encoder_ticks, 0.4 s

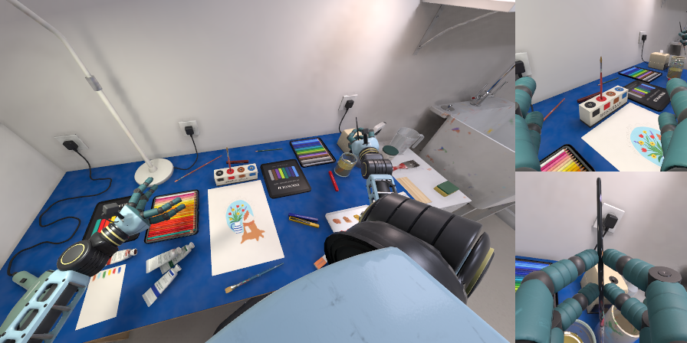R joints -23 20 52 104 21 -19 75, 363 -714 235, 71 -70 -12, -60 -68 42, 1, tips 19 -9 131, 19 8 131, -19 9 131, -19 -9 131. L joints 25 40 -46 94 141 -31 -7, 522 24 225, 38 -93 0, -93 -38 0, 112, tips 19 66 131, 19 -66 131, -19 -66 131, -19 66 131. Torso joints 712. Base. Head -34 49. Camera 117 -45 670, 54 -37 -75, -56 -83 0
1785,2272,2643,3226,2283,1829,2898,1,19,-9,131,19,8,131,-19,9,131,-19,-9,131,2338,2499,1522,3119,3657,1694,1964,112,19,66,131,19,-66,131,-19,-66,131,-19,66,131,712,0,0,2048,1658,2603

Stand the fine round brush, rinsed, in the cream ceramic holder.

1767,2276,2629,3256,2238,1798,2862,0,19,-6,130,19,3,129,-19,3,129,-19,-3,128,2338,2499,1522,3119,3657,1694,1964,112,19,66,131,19,-66,131,-19,-66,131,-19,66,131,712,0,0,2048,1658,2603
